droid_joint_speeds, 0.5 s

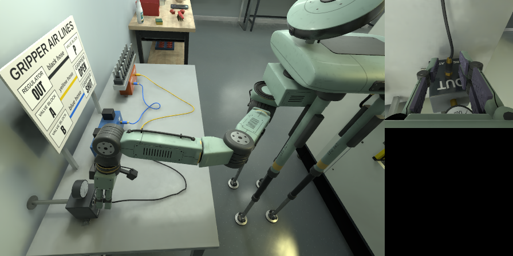R joints -61 102 85 61 -86 -86 -2, 840 364 914, 23 21 -95, -4 98 20, 37. Torso joints 584. Base. Camera 603 646 1536, -7 -70 -71, -100 4 6

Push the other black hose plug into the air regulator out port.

[-0.04, 0.05, -0.05, 0.05, -0.02, -0.06, -0.02, 0.50, 0.000, 0.000, 0.000, 0.000]
